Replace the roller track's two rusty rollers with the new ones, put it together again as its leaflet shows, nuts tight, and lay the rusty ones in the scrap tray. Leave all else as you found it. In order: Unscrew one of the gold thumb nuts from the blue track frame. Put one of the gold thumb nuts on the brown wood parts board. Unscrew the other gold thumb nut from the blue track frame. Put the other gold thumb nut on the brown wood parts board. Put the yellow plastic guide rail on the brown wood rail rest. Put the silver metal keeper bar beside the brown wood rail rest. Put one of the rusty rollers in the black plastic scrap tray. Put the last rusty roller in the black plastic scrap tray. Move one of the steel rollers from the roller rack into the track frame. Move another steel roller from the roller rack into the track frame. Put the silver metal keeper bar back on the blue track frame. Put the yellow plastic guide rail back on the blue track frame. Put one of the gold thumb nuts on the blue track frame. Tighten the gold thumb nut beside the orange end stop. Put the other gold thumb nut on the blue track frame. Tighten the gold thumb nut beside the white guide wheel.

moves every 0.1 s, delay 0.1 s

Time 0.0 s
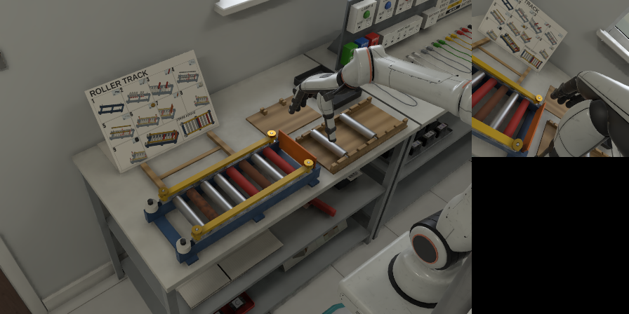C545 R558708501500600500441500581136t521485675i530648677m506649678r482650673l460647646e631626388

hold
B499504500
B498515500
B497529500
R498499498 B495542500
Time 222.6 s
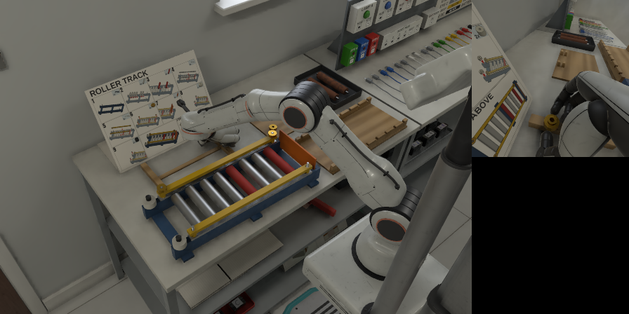C545 R482772554479590538584497554021t524537654i524596657m509562605r486557594l470555585e544662459

Rt501505500i501495500
hold
Ri500495500
Rt500502500i500495500
Ri501495500
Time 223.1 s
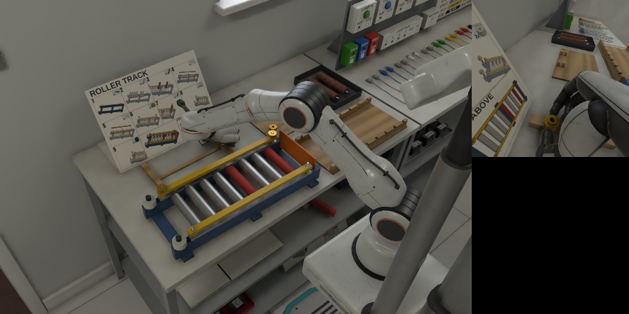C545 R483772554479590538584497554014t525541654i525591657m509562605r486557594l470555585e543662459

Rt500502500i501494500
Rt499499500i500499499
Rt500502499i500498498m500500498r500500498l500500498
Rt500504498i500496497m500500495r500500496l501500496
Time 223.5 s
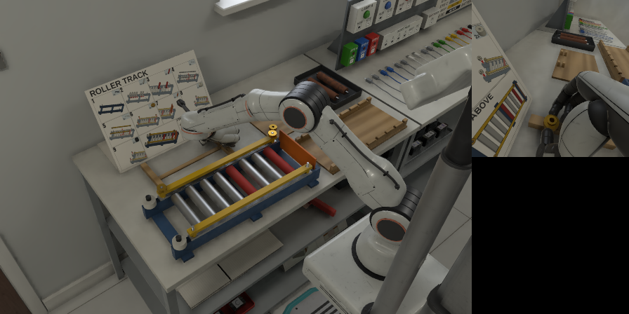C545 R483772554479590538584497554012t525541655i525588657m509562605r486557594l470555585e544662459

Rr500500496l501501496
Rt501505498i501494498m500500495r500500496l501501496
R501499500m500500496r500500496l501501496
Rt501505499i501495499m500500496r500500496
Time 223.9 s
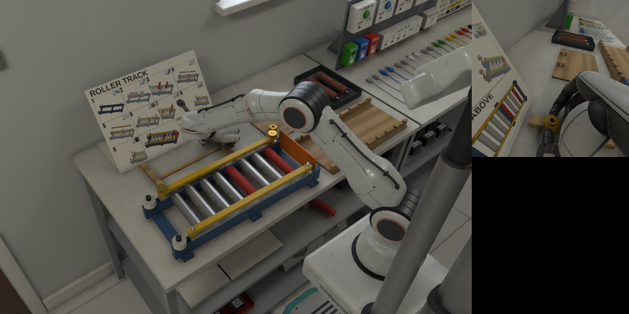C545 R483772554479590538584497554011t524542654i525587656m509562600r486557589l470556580e543662459

Rm500500496r499501496l500501497
Rm500500496r499501496l500501497
R501498500m500500496r500501496l500501497
R501495500m500500496r500501497l500501497
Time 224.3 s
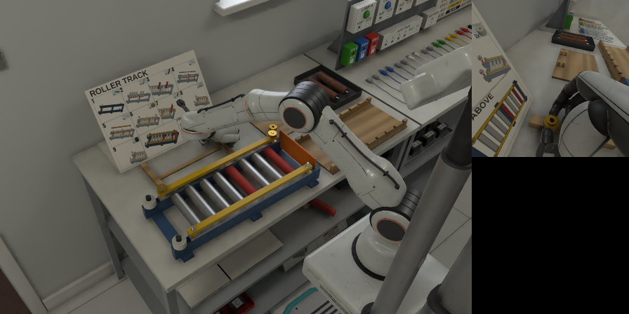C545 R482772554479590538584497554011t525542654i525587657m509562594r486557584l470558576e543662459

R501492500
R501490500m500502498r499502498l500501498
R501489500
R501489500
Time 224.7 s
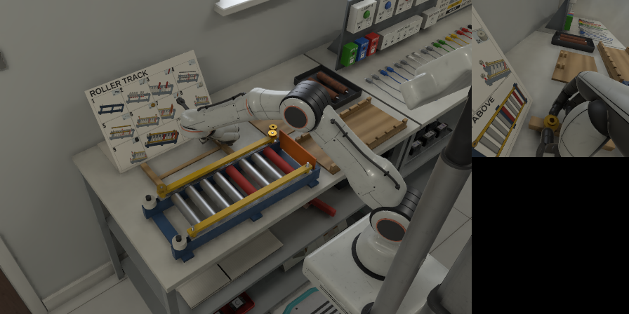C545 R482770554479590538584497554011t525542654i525587657m509562590r486559581l469559573e544661459

R501491500m500501499r500502499
hold
hold
hold
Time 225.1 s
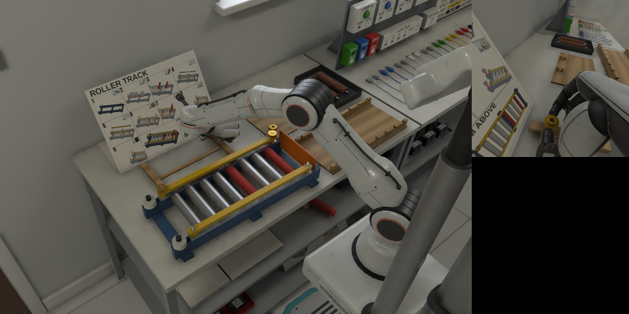C545 R482766554479590538584497554012t525542654i525587657m509564589r486561580l469559572e545660458

R509495503498497499500
R517492506494494497500
R528487512488489495500
R535485515484486493500
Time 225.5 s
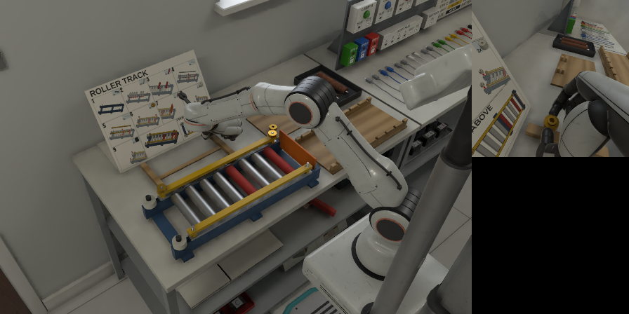C545 R486765555479592533582497558012t525542654i525587657m509565589r486561580l469559572e548657459

R539482517484484491500
R538484515485483490500
R539488516486482488500
R539491516487482487500
